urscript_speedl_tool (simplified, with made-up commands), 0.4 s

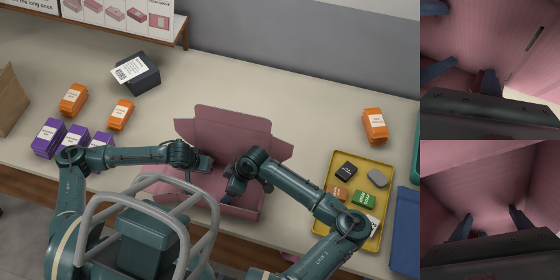R 19 1287 693, -33 94 10, -30 0 -96, 80. L -56 1285 757, 29 91 30, -93 21 29, 0. Base. Camera 1305, -2 83 56, 100 3 0

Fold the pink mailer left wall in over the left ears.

right: speedl(in_tool([0.000, 0.000, 0.000, 0.00, 0.00, 0.00]), a=5)
right: rq_move(70)
left: speedl(in_tool([-0.018, -0.016, 0.020, -0.10, -0.03, 0.03]), a=5)
left: rq_move(255)
set_base([0.000, 0.000, 0.000])
